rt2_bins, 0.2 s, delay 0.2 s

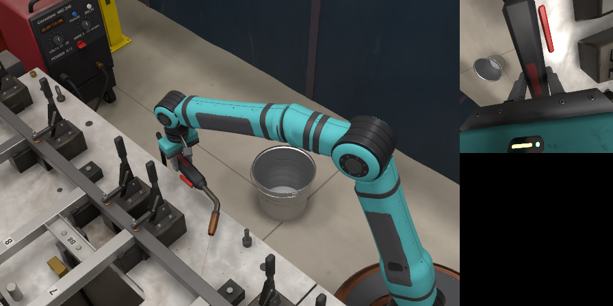R 715 -392 852, 0 0 -100, 81 59 0, 38. Camera 515 750 2146, 3 -67 -74, -100 1 -5

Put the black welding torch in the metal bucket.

0 118 114 129 126 125 124 190
